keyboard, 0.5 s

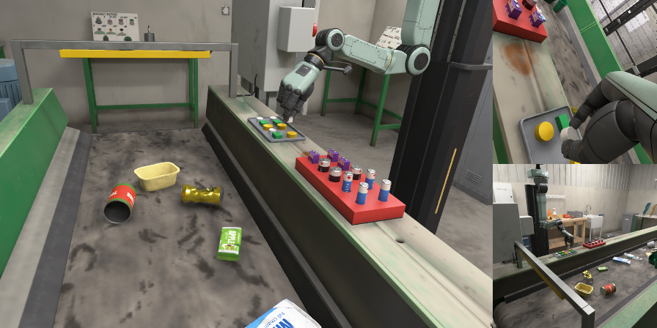R 152 320 1091, -22 97 12, -61 -4 -79, 8, tips 19 38 148, 21 76 150, 8 54 76, -13 52 67. Base. Camera 590, 2 41 91, 100 -5 0

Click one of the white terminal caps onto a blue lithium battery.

> d7 r26 s84 k2 q4 l1 x8 index 0 -1 0
